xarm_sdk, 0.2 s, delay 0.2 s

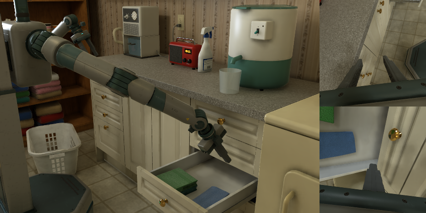R 590 -856 183, 55 -19 -81, 83 0 56, 0. L 526 234 512, 33 -38 -86, -89 -42 -15, 64. Camera -418 -1630 853, 59 74 -32, 78 -63 -1
right.set_servo_cartesian([589.7, -855.5, 182.6, 145.2, 9.1, 83.9])
right.set_gripper_position(0)
left.set_servo_cartesian([525.9, 234.2, 512.1, -170.1, -28.8, -69.5])
left.set_gripper_position(426)

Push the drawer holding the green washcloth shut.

right.set_servo_cartesian([614.3, -860.8, 183.4, 143.4, 9.6, 82.9])
left.set_servo_cartesian([526.0, 234.0, 511.9, -170.2, -28.9, -69.5])
